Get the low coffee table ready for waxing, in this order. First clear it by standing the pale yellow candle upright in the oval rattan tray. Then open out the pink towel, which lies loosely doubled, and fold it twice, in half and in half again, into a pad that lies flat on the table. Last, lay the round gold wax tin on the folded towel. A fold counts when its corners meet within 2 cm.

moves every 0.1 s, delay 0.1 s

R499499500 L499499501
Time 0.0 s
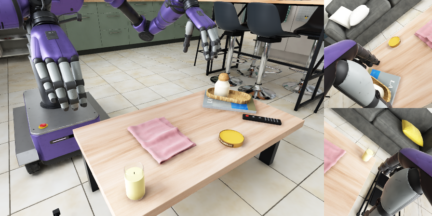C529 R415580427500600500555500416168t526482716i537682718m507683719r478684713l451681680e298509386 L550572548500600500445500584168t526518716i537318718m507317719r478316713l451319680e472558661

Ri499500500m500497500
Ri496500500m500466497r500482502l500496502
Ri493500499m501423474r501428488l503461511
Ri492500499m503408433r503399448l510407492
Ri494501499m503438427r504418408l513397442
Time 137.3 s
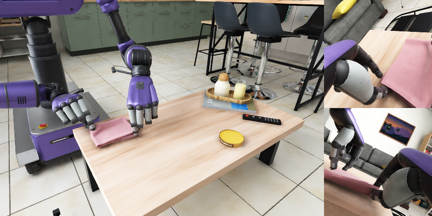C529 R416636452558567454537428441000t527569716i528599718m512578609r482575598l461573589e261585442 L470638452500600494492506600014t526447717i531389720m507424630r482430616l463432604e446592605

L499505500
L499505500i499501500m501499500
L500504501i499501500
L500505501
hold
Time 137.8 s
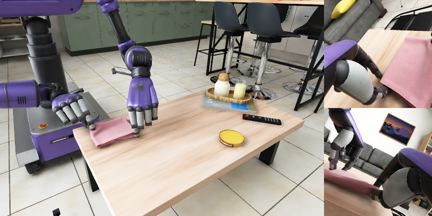C529 R416636452558567454537428441000t527569716i528599718m512578609r482575598l461573589e261585442 L470639452500600495492505600014t526447717i529389720m509424629r482430616l463432604e446592605

Li498500500m501500501
L499505501
Lt501499501
hold
L499505500502499500500
L499505499505499500500
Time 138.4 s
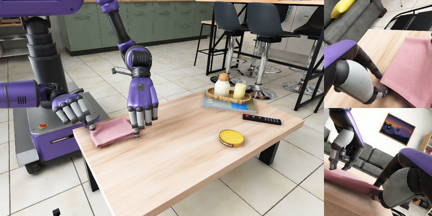C529 R416636452558567454537428441000t527569716i528599718m512578609r482575598l461573589e261585442 L470639452500600496492504600013t526446718i527389720m511424630r482430616l463432604e446592604

hold
Lt501501500
hold
Li499500500
Lt500495500i500505500
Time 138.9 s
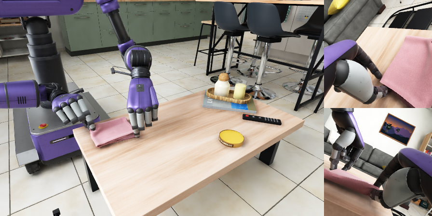C529 R416636452558567454537428441000t527569716i528599718m512578609r482575598l461573589e261585442 L470639451500600499492501600013t526446718i527390720m511424630r482430616l463432604e447592601

L499503502i500506500
L499502503t500494500i500507500
Lt500496499i501507498m500500499r500500499
Lt501490497i502513496m500500495r500499496l501499497
Lt501485496i502515495m500501494r500500495l501499495
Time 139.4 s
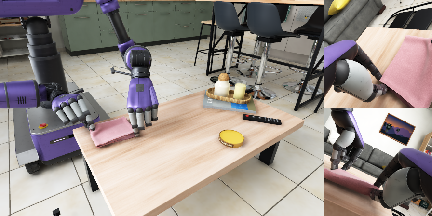C529 R416636452558567454537428441000t527569716i528599718m512578609r482575598l461573589e261585442 L470640452500600499492501600003t526440717i528398719m511424630r483430615l463432604e447592602

Lm500500494r500500495
Lm500500494r500500495l501499496
Lt500496498i500503499m500500494r500499495l501499496
Lt500498499i500501500m500500495r500499495l501499496
Lt500501500i500499501m500500495r500499495l500499496
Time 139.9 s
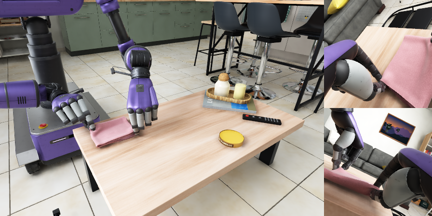C529 R416636452558567454537428441000t527569716i528599718m512578609r482575598l461573589e261585442 L470640452500600500492500600000t527432715i529406717m511423620r483429607l463430596e447592601

Lt500502501i500497501m500500495r500499495l500499496
Lt499503501i499496501
Lt499510502i498488502m500500502r500500502l501501502
Lt499523502i498478502m500500504r499500507l500501503
Lt500525502i498475501m500501513r500501506l501502510
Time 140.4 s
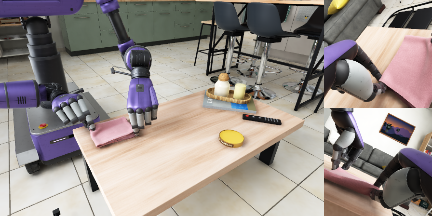C529 R416636452558567454537428441000t527569716i528599718m512578609r482575598l461573589e261585442 L470640452500600500492500600001t526438717i528399718m511423617r483429604l463429594e447592602

Lt500526501i499475500
Lt500520500i499482500m500500509r500500504l500499505
Lt500515500i499492501r500500504l500500503
Li499500501
Lt500498500i500499500r500500504
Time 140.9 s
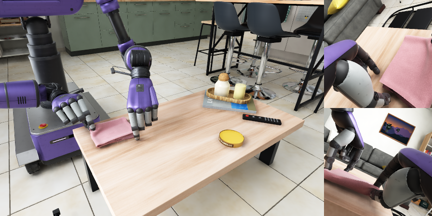C529 R416636452558567454537428441000t527569716i528599718m512578609r482575598l461573589e261585442 L470640452500600500492500600046t526469718i527370719m511424630r483429611l462430603e447592601

L500500501t500488499i500503499m500500498r499500501l501500499
L500499501t500483499i501507499m500501494r499499496l501499496
L500497500t501481498i501512499r500500495
L500493500i501511498m500500494r500500495l501499496
L501489501t499509501i499495501m500500504r500500504l500501503
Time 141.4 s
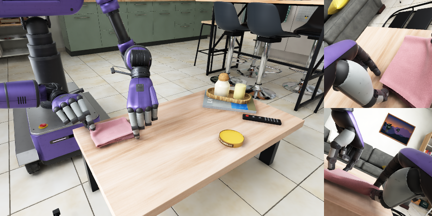C529 R416636452558567454537428441000t527569716i528599718m512578609r482575598l461573589e261585442 L470639452500600500492500600024t527452716i527379718m511425624r483429610l463430600e447592602

L502487504t499514502m500500504r500500504l500501503
L503483508l500500503
L504480512m499499503r500500503l501501502
L505482516
L505487517
